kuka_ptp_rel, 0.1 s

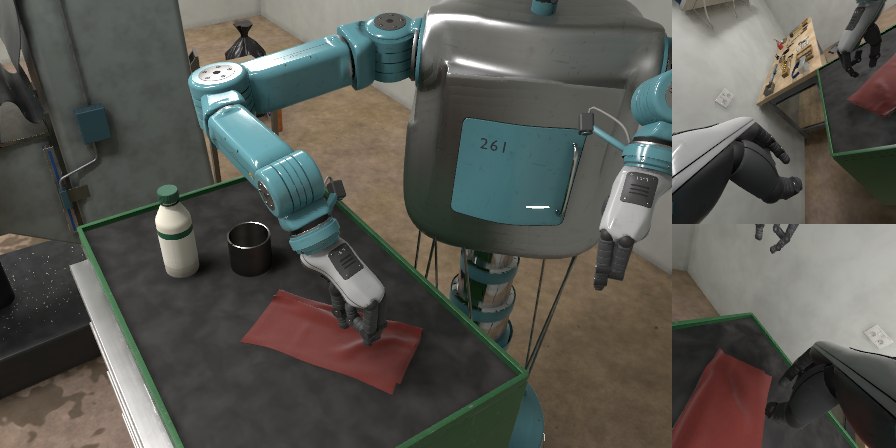R joints 84 56 -80 101 94 -56 -17, 501 -201 77, -1 0 -100, 52 85 0, 16, tips 15 26 124, 15 69 125, 6 44 74. L joints 91 38 -70 130 62 -97 73, 420 100 173, 0 0 -100, -98 21 0, 13, tips 15 -27 124, 15 -67 125, 7 -44 74. Torso joints 359. Camera 1059 -100 687, -78 -18 -61, -23 97 0

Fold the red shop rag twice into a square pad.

R: PTP_REL {A1 -0.51, A2 -2.49, A3 0.59, A4 -3.77, A5 2.44, A6 -1.43, A7 -5.90}
R: GRIP(15.5)
L: PTP_REL {A1 0.00, A2 -0.05, A3 -0.01, A4 -0.04, A5 -0.01, A6 -0.01, A7 0.00}
L: GRIP(13.5)
